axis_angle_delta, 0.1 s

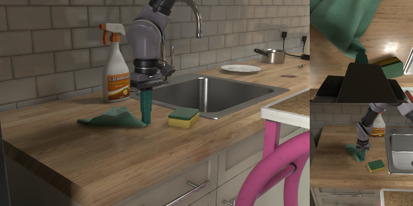R 622 286 923, 0 0 -100, -13 -99 0, 0. Camera -56 944 1236, 67 -69 -27, -72 -70 0

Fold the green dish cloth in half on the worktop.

position: -0.3 -0.2 -0.3; rotation: -0.10 0.12 -0.99 3.5
